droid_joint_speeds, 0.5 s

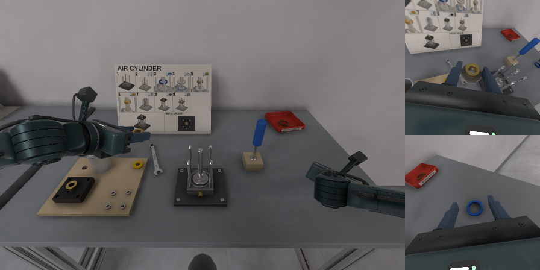R joints 67 66 -98 118 8 -88 -67, 481 -406 56, 63 -59 -50, -68 -73 0, 67. L joints 86 70 -89 132 41 -44 -124, 491 173 209, 77 -40 -50, -46 -89 0, 47. Torso joints 354. Base. Head 0 38. Camera 116 0 495, 79 0 -62, 0 -100 0

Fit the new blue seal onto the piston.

[-0.08, -0.06, -0.03, -0.17, -0.07, 0.11, 0.07, 0.39, 0.00, 0.00, 0.00, 0.00, 0.00, 0.00, 0.00, 0.66, 0.000, 0.000, 0.000, 0.000, 0.00, 0.00]
